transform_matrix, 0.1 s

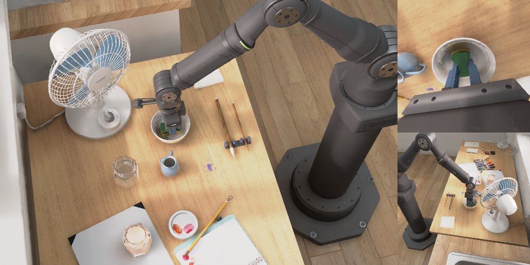R 628 -40 32, 0 0 -100, 0 -100 0, 22. Camera 730 806 1511, -11 -48 -87, -97 23 -1
matrix: 1.000 0.002 0.000 0.628 0.002 -1.000 0.002 -0.040 0.000 -0.002 -1.000 0.032; gripper: 0.022

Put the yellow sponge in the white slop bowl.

gripper: 0.050
